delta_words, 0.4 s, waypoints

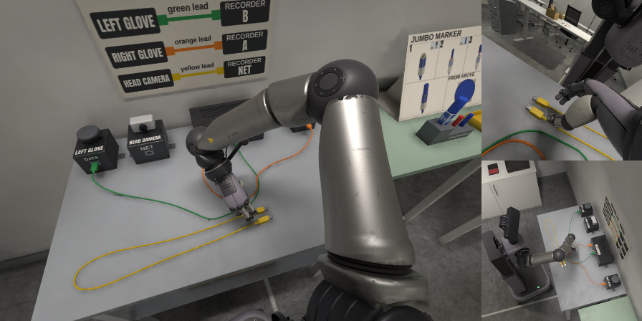R 22 504 279, 39 91 12, 29 0 -96, 28, tips 12 19 104, 20 60 105, 5 60 105, -8 34 55. Base. Head -26 50. Camera 570, 0 76 65, 100 0 0

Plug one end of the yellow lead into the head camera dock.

R right 21 down 50 away 11 cw 1 open 1t500500500r500500500 B500500500
